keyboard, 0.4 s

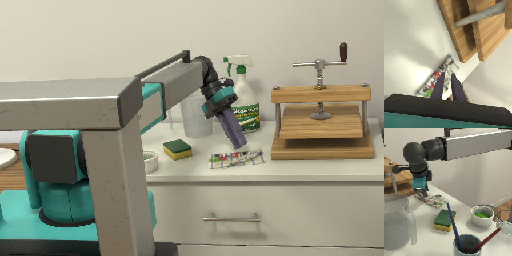R 84 697 1843, 37 82 -44, 52 -58 -63, 20. Camera 1565, -3 33 94, 100 9 0

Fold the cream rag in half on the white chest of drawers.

> d15 r14 s10 i16 j14 z9
